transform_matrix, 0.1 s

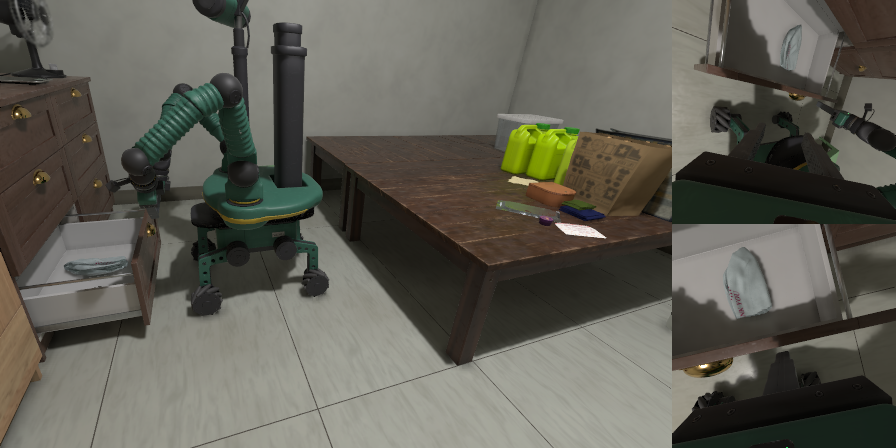R 403 -145 323, 22 0 -98, 1 -100 0, 0. L 357 231 491, 1 -67 -74, 1 -74 67, 62. Base. Camera 194 1410 952, -35 -84 -42, -93 35 7
right matrix: 0.976 0.010 0.217 0.403 0.010 -1.000 0.001 -0.145 0.217 0.001 -0.976 0.323; gripper: 0.000
left matrix: 1.000 0.010 0.011 0.357 0.015 -0.742 -0.670 0.231 0.001 0.670 -0.742 0.491; gripper: 0.062
base: 0.000 0.000 0.000

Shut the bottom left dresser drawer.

right matrix: 0.972 0.011 0.234 0.415 0.010 -1.000 0.003 -0.143 0.234 -0.001 -0.972 0.323
left matrix: 1.000 0.011 0.005 0.357 0.011 -0.743 -0.669 0.231 -0.003 0.669 -0.743 0.491
